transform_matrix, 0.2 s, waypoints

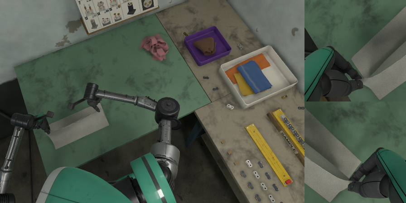R 497 -117 922, -39 -5 -92, 91 13 -39, 0, tips 13 41 126, 16 53 126, 6 44 67, -10 42 60, -21 40 54. L 496 138 924, -40 5 -92, -91 12 40, 0, tips 15 -42 125, 17 -54 126, 6 -45 63, -10 -43 56, -22 -41 51. Base. Camera -18 -180 2042, 35 -17 -92, -44 -90 0
right matrix: -0.141 0.911 -0.388 0.497 0.990 0.130 -0.053 -0.117 0.003 -0.391 -0.920 0.922; gripper: 0.000; thumb: 0.013 0.041 0.126; index: 0.016 0.053 0.126; middle: 0.006 0.044 0.067; ring: -0.010 0.042 0.060; little: -0.021 0.040 0.054
left matrix: -0.135 -0.909 -0.395 0.496 -0.991 0.124 0.052 0.138 0.002 0.399 -0.917 0.924; gripper: 0.000; thumb: 0.015 -0.042 0.125; index: 0.017 -0.054 0.126; middle: 0.006 -0.045 0.063; ring: -0.010 -0.043 0.056; little: -0.022 -0.041 0.051
base: 0.000 0.000 0.000

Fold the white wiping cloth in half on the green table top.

right matrix: -0.141 0.898 -0.416 0.511 0.990 0.129 -0.057 -0.118 0.003 -0.420 -0.908 0.909; thumb: 0.016 0.052 0.123; index: 0.018 0.042 0.122; middle: 0.006 0.044 0.066; ring: -0.010 0.042 0.059
left matrix: -0.138 -0.896 -0.422 0.511 -0.990 0.125 0.058 0.136 0.001 0.426 -0.905 0.911; thumb: 0.016 -0.056 0.121; index: 0.019 -0.037 0.120; little: -0.022 -0.041 0.052
